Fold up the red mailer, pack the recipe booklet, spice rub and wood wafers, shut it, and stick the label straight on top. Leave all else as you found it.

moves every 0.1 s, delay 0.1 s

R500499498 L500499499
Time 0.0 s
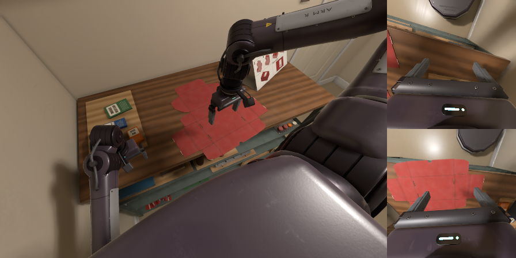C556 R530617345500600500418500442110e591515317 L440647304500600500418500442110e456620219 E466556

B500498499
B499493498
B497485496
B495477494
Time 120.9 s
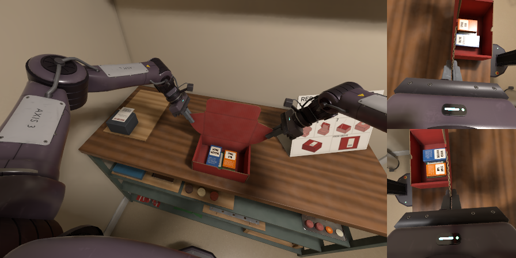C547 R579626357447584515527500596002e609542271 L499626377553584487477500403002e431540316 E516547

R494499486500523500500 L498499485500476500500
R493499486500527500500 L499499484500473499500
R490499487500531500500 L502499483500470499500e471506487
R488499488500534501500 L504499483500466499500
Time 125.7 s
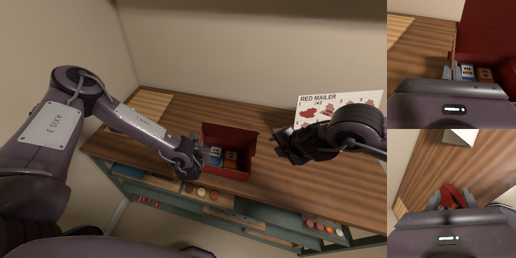C547 R577612335509584554544545423061e627547248 L508634354519548586598499479002e435547319 E516547

R491464525485539520506e464453548
R485466524483534516500e456451545
R480473521485527512500e454460538
R473484516492515506500e458470529
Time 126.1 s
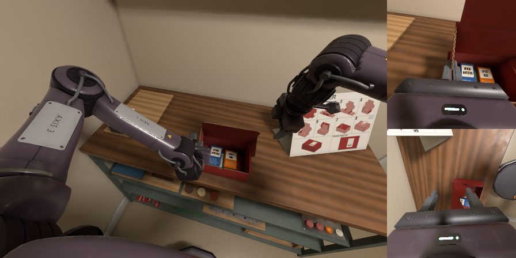C547 R573598346507595529485530406070e613531264 L508634353519548586598499479002e436547319 E516547

R465494512497505502500e463478521
R456500510e462481519
R451501509e458481518
R454502505e462486514
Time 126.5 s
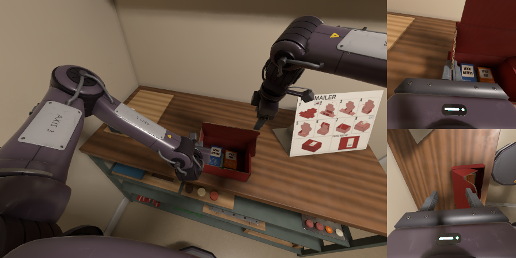C547 R556596352506597523476524406070e596519274 L508634353519548586598499479002e436547319 E516547

R462504499500500500500e472495511
R473507492499500500500e485503509
R482510487499500501500e495506506
R490516483498500501500
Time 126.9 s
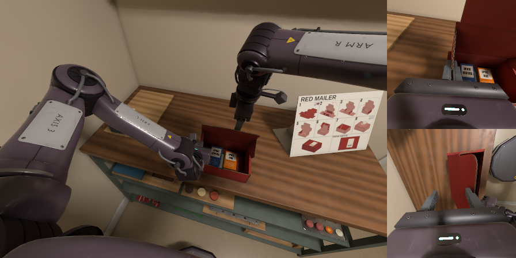C547 R541598350506597522476523406069e584516278 L508635353520548586598498478002e437546319 E516547

R494521483
R497525488499500501500
R499528495499500501500
R500529500499499501500
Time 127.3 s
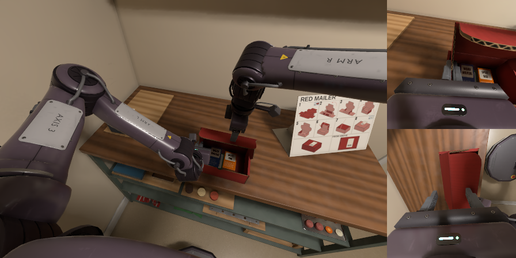C547 R539607345505598520475520405070e585519280 L508635353520548585598498478002e437546319 E516547

R501527503499499501496 L500499500
R503524507
R504521511500500500489
R504517512 L500499499500500500500
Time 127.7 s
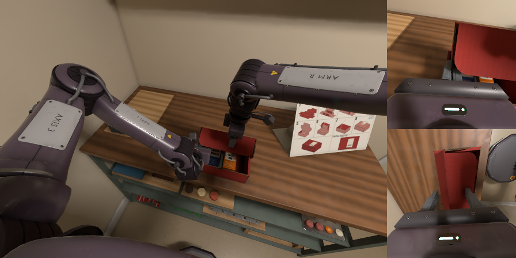C547 R539617347505598517476518405061e584525283 L508635353520548585598498479002e436546319 E516547

R504513511500500500489
R504509509
R503506507501501500489
R502504502
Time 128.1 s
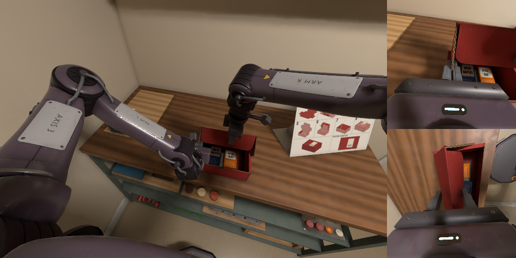C547 R540622351505599516476516404042e582529285 L508635354519548585598499479003e436547319 E516547

R501502499502500500492
R501501496e501499499 L502499497
R500501494
hold
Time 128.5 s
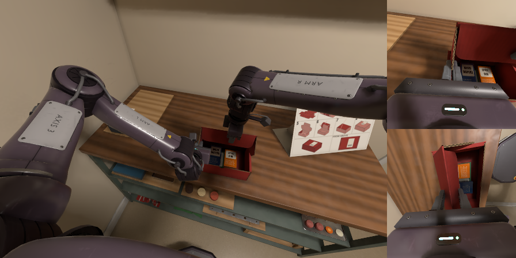C547 R540623351505598517476518405032e582529285 L508634353519548586598499479003e436547319 E516547

R500501497
hold
hold
L501499499500500499512
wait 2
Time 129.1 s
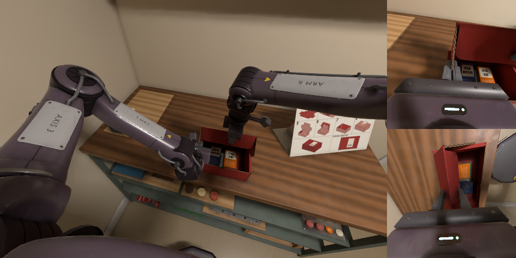C547 R540623351505598518476518405032e582528285 L508634353519548585598499479002e436547319 E516547

hold
hold
hold
L501499498500500500511
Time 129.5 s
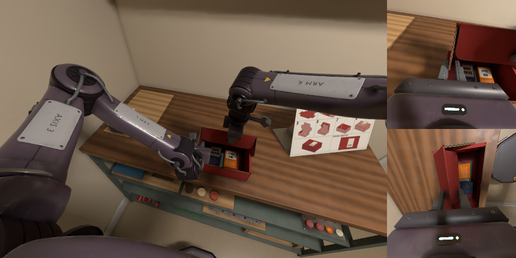C547 R540623351505598518476518405032e582528285 L508634353520548585598498479015e436546319 E516547

hold
hold
hold
L498498494499500501500
L496497485498500501500
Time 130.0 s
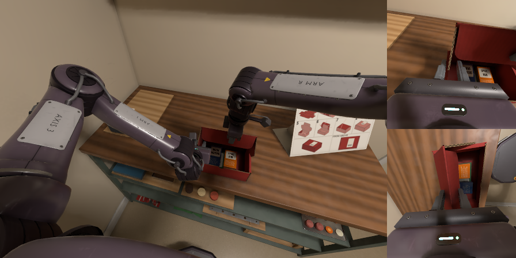C547 R540623351505598518476518405032e582528285 L508634353520548585598498479026e436546319 E516547

L492496478496500501500
L488494475492500502500e472519493
L482492481489500503500e466516489
L475492492487500504500
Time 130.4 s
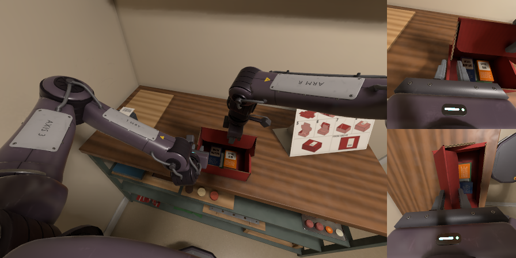C547 R540623351505598518476518405032e582528285 L505633345519555581598498479026e426553316 E516547

R500502497501499500500 L468491504486500505503
R501504496505499499500 L462489513486500504500
R501507495509499498500 L458487523487501501520
R502510493510499497500 L455486535489502499500
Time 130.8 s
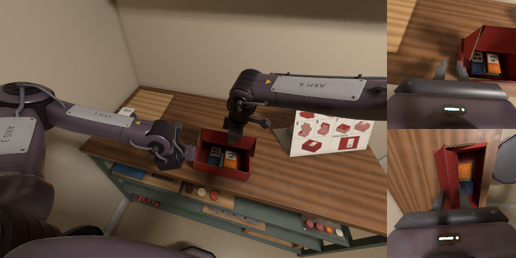C547 R540624350505598521477522405032e584528284 L491629346515572568598499479026e409550308 E516547

R501512491511499497500 L458486541491503499526
R501514489513500497500 L464488539492503499500
R500516488513500497500 L477491528495502499500
R501516489513500497500 L491496511498500499500
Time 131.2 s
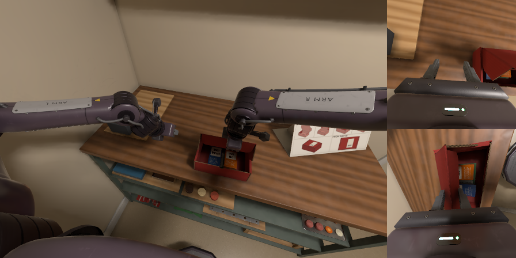C547 R540628347509592539479540411032e589529283 L472624362519581556597494475060e393547294 E516547

R501516490512500497500 L499498501
R501515490510500497500e493507505
R501515491509500498500
R501515493507501498500
